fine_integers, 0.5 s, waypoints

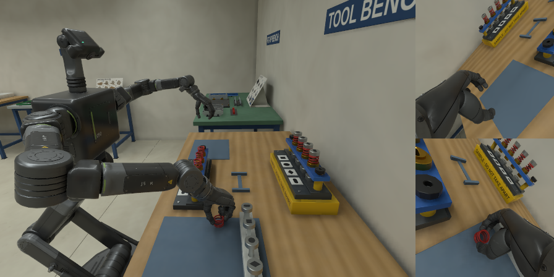R 559 -264 869, 0 0 -100, 82 57 0, 26, tips 15 26 124, 24 66 125, 7 67 125, -10 40 60, -21 40 55. L 456 417 1022, 0 0 -100, -96 29 0, 50, tips 15 -14 124, 24 -80 125, 6 -80 125, -10 -40 66, -21 -39 60. Base. Camera 591 -853 1359, -9 93 -35, 100 8 -4
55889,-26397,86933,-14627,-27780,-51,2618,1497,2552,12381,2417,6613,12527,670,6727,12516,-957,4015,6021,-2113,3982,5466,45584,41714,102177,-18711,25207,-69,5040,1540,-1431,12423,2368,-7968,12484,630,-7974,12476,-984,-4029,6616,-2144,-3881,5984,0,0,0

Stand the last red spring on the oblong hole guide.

55941,-26409,93145,-14626,-27782,-54,1159,1594,3836,12041,2295,5842,12335,646,6056,12308,-1052,4192,5584,-2141,4169,5087,45579,41718,102177,-18704,25199,-73,5018,1539,-1403,12422,2365,-7971,12482,633,-7981,12474,-986,-4033,6618,-2160,-3882,5959,1,1,-1
